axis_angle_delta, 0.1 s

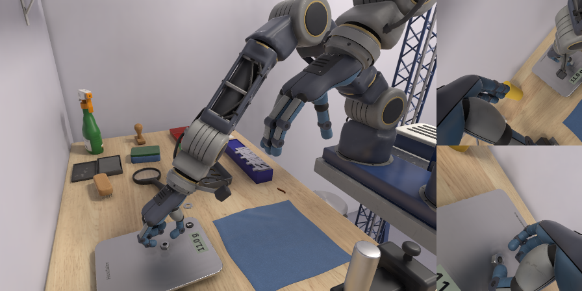R 832 -36 31, 0 0 -100, 99 17 0, 16, tips 14 19 90, 14 60 92, 5 36 62, -8 34 55. L 652 107 286, 0 0 -100, -100 0 0, 81, tips 13 10 103, 18 -89 104, 3 -89 105, -11 -90 102. Camera 892 395 436, -35 -84 -42, -93 38 1

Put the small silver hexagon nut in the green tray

right position: 0.0 0.0 -1.4; rotation: -0.70 -0.69 0.21 0.1; gripper: 0.9; thumb: 0.0 0.5 0.0; index: 0.0 -0.5 0.0; middle: 0.0 0.0 0.0; ring: 0.0 0.0 -0.1
left position: 0.0 0.0 0.0; rotation: 0.39 -0.80 -0.45 0.1
